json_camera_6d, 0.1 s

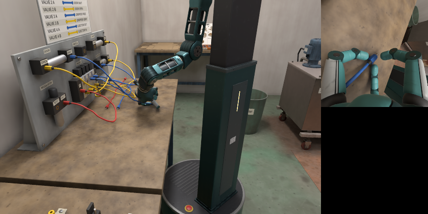R -34 -20 1195, 35 44 83, 93 -27 -25, 32, tips 0 -24 137, 21 12 136, -21 12 137. Base. Camera 1290, -2 -91 -42
{"arm": {"position": [-0.034, -0.020, 1.195], "rotation": [-0.116, -0.858, 0.500, 0.931, -0.269, -0.246], "gripper": 0.032, "thumb": [0.000, -0.024, 0.137], "index": [0.021, 0.012, 0.136], "middle": [-0.021, 0.012, 0.137]}, "base": [0.000, 0.000, 0.000]}

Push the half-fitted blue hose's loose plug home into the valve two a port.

{"arm": {"position": [-0.033, -0.017, 1.197], "rotation": [-0.117, -0.860, 0.497, 0.930, -0.270, -0.249], "gripper": 0.032, "thumb": [0.000, -0.025, 0.137], "index": [0.021, 0.012, 0.137], "middle": [-0.022, 0.012, 0.137]}, "base": [0.000, 0.000, 0.000]}
